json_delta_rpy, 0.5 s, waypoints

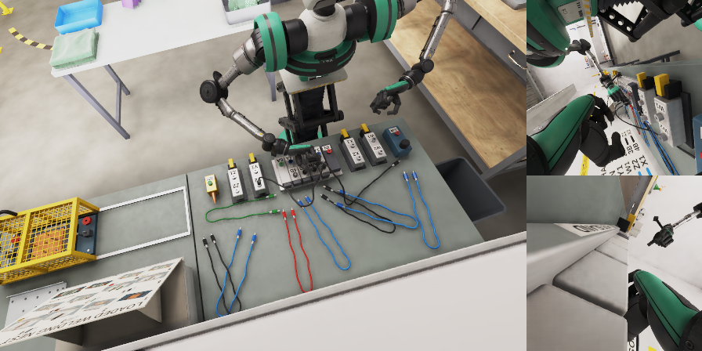R 437 -139 75, 92 30 -26, -30 95 3, 2, tips 16 35 107, 20 58 108, 6 46 62, -10 44 56, -22 42 51. L 333 171 166, 80 -43 -42, 47 88 0, 12, tips 17 -28 106, 17 -66 108, 6 -44 74, -10 -40 66, -21 -39 59. Base. Camera 877 -387 992, -46 3 -89, 25 96 -9

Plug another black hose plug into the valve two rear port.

{"right": {"position": {"x": -12.8, "y": -2.1, "z": 4.9}, "rotation": {"roll": 0.0, "pitch": 0.1, "yaw": 0.1}, "grip": 0.07, "thumb": {"thumb_x": -0.3, "thumb_y": -4.0, "thumb_z": 1.0}, "index": {"index_x": 0.4, "index_y": 2.6, "index_z": 0.3}, "middle": {"middle_x": 0.0, "middle_y": 0.0, "middle_z": -0.1}, "ring": {"ring_x": -0.4, "ring_y": -0.3, "ring_z": 0.1}, "little": {"little_x": 0.3, "little_y": 0.1, "little_z": 0.1}}, "left": {"position": {"x": -0.9, "y": -0.1, "z": 0.1}, "thumb": {"thumb_x": 0.2, "thumb_y": 0.3, "thumb_z": 0.2}, "index": {"index_x": 0.5, "index_y": -0.2, "index_z": 0.1}, "middle": {"middle_x": 0.2, "middle_y": 0.1, "middle_z": 0.2}, "ring": {"ring_x": -0.1, "ring_y": -0.7, "ring_z": -0.3}, "little": {"little_x": -0.1, "little_y": -0.3, "little_z": -0.5}}, "base": {"forward": 0.0, "left": -0.2, "turn_left": 0.0}}
